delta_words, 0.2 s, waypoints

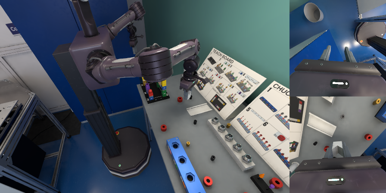R 189 547 595, 0 100 0, -69 0 -72, 27. L -159 565 1326, -1 100 0, -22 0 -98, 46. Base. Camera 707, -7 66 75, 99 11 0

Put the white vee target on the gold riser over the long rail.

R left 18 up 15 away 42 ccw 8 close 27 L right 0 B500500500
